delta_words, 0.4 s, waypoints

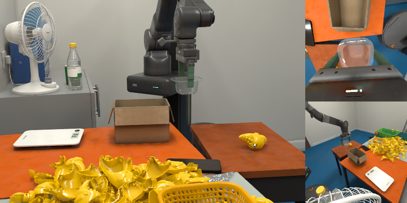R 117 227 1274, 0 100 0, -19 0 98, 100. Camera 425, 0 23 97, 100 2 0

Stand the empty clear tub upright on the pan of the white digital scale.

R left 153 up 17 near 16 cw 4 close 4
